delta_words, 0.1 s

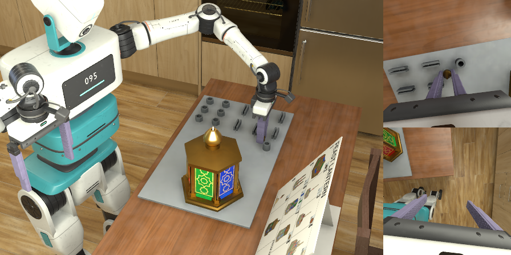R -360 829 917, 0 100 0, -57 0 -82, 128. L 235 1096 1374, 0 100 0, -39 0 -92, 25. Base. Camera 1997, -1 61 79, 100 1 0

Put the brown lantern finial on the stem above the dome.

R right 0 L left 1 up 3 away 1 close 24 B500500500
